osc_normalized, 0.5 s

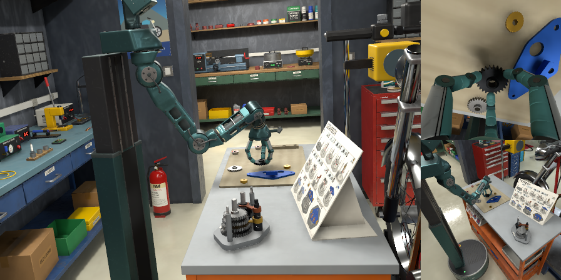R 444 254 57, 0 0 -100, 1 -100 0, 50, tips 0 -28 150, 31 18 152, -31 18 152. Base. Camera 973 -1595 633, -37 90 -24, 93 36 -9

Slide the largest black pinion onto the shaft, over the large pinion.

[0.022, -0.116, 0.035, 0.000, 0.000, -0.090, 0.53, 0.000, 0.000, 0.000, 0.000, 0.000, 0.000, 0.000, 0.000, 0.000, 0.000, 0.000, 0.000]
